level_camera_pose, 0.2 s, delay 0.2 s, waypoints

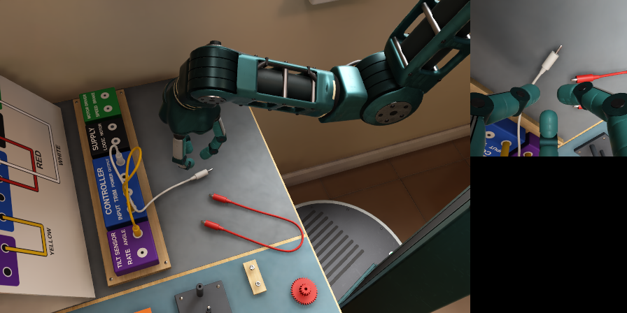R -33 666 410, 5 99 -14, 60 -14 -79, 20, tips 0 -19 153, 16 9 152, -16 9 152. Base. Camera 757, 5 85 52, 100 -6 0
R492666352505599486560486421020t500500500i500500500m500500500 B500500500

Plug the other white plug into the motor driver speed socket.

R494666352521597511584488448019t500501500m501500500 B501500500
